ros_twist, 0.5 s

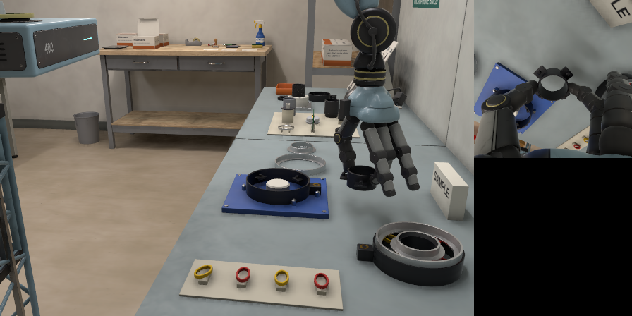R 745 51 88, 1 0 -100, 45 -89 0, 54, tips 0 -40 175, 30 106 171, 0 38 178, -30 106 171. Base. Camera 489 -826 413, 0 95 -32, 100 0 -1

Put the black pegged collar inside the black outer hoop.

twist: {linear: {x: -0.138, y: 0.050, z: 0.021}, angular: {x: -0.01, y: 0.00, z: -0.70}}
gripper: {position: 0.039}
thumb: {thumb_x: 0.000, thumb_y: 0.000, thumb_z: 0.000}
index: {index_x: 0.000, index_y: 0.007, index_z: -0.006}
middle: {middle_x: 0.000, middle_y: 0.000, middle_z: 0.000}
ring: {ring_x: 0.000, ring_y: 0.007, ring_z: -0.006}
cmd_vel: {linear: {x: 0.000, y: 0.000}, angular: {z: 0.000}}
